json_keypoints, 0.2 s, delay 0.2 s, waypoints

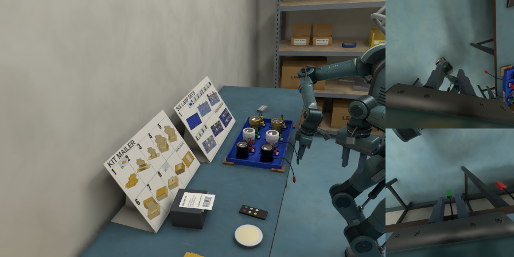R 395 -54 767, 20 -1 -98, 18 98 3, 26. L 310 335 979, 0 0 -100, 70 -71 0, 39. Base. Camera 656 1213 1605, 16 -87 -47, -99 -13 -10
{"right": {"points": [371.8, -53.1, 885.1, 391.0, -76.3, 766.7, 399.5, -31.4, 768.1]}, "left": {"points": [310.0, 334.8, 1099.1, 330.8, 314.0, 979.1, 289.3, 355.9, 979.1]}, "base": [0.0, 0.0, 0.000]}

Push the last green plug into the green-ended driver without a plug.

{"right": {"points": [377.0, -54.6, 859.0, 396.3, -77.3, 740.7, 404.5, -33.3, 742.0]}, "left": {"points": [309.5, 334.5, 1099.2, 330.8, 313.5, 979.3, 289.6, 355.8, 979.1]}, "base": [-0.5, 0.1, 0.000]}
